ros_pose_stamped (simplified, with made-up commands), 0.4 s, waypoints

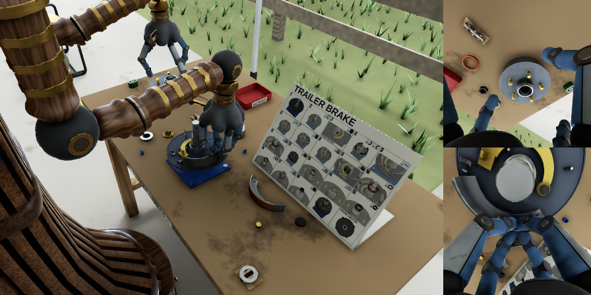R 478 -173 108, -5 2 -100, 95 -32 -6, 6, tips 0 -13 178, 10 -1 177, -2 13 178, -12 1 177. L 526 233 197, 0 0 -100, -100 1 0, 113, tips 0 66 179, 146 0 158, 0 -66 179, -144 0 159. Base. Camera 22 -794 797, 45 60 -66, 81 -59 0
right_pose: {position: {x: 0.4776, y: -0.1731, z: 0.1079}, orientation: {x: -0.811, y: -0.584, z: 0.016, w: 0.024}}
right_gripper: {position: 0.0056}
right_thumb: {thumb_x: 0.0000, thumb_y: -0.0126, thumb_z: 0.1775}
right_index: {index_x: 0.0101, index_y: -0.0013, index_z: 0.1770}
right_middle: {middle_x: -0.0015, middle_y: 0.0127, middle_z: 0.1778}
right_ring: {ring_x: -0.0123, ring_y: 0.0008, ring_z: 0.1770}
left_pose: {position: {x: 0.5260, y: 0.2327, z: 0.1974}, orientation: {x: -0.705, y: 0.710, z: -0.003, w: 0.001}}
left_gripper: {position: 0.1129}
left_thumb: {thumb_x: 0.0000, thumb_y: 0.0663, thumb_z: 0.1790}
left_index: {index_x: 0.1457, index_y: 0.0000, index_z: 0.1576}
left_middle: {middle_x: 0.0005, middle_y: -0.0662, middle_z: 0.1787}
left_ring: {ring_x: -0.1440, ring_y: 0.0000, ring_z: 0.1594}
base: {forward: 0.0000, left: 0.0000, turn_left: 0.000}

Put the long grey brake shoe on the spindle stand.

right_pose: {position: {x: 0.4774, y: -0.1727, z: 0.1056}, orientation: {x: -0.811, y: -0.584, z: 0.017, w: 0.025}}
right_gripper: {position: 0.0000}
right_thumb: {thumb_x: -0.0040, thumb_y: 0.0115, thumb_z: 0.1608}
right_index: {index_x: -0.0149, index_y: 0.0158, index_z: 0.1580}
right_middle: {middle_x: 0.0084, middle_y: -0.0223, middle_z: 0.1498}
right_ring: {ring_x: 0.0187, ring_y: -0.0161, ring_z: 0.1521}
left_pose: {position: {x: 0.5251, y: 0.2319, z: 0.1982}, orientation: {x: -0.705, y: 0.710, z: -0.003, w: 0.001}}
left_gripper: {position: 0.1128}
left_thumb: {thumb_x: 0.0000, thumb_y: 0.0660, thumb_z: 0.1790}
left_index: {index_x: 0.1454, index_y: 0.0000, index_z: 0.1576}
left_middle: {middle_x: 0.0004, middle_y: -0.0658, middle_z: 0.1788}
left_ring: {ring_x: -0.1465, ring_y: 0.0000, ring_z: 0.1570}
base: {forward: 0.0002, left: 0.0002, turn_left: -0.001}
